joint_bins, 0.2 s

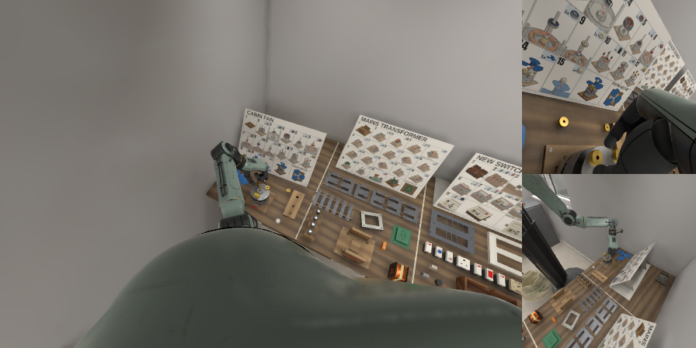R joints 3 26 62 -40 -94 72, 602 -162 125, -28 -4 -96, 14 -99 0, 14, tips 19 33 148, 20 80 150, 8 52 89, -13 48 80. Torso joints 834. Base. Head -17 57. Camera 96 -21 1001, 52 -16 -84, -30 -95 0

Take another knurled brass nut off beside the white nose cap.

129 131 115 130 136 135 29 128 129 128 128 127 128 128 128 128 128 128 128 128 128 128 128 128 128
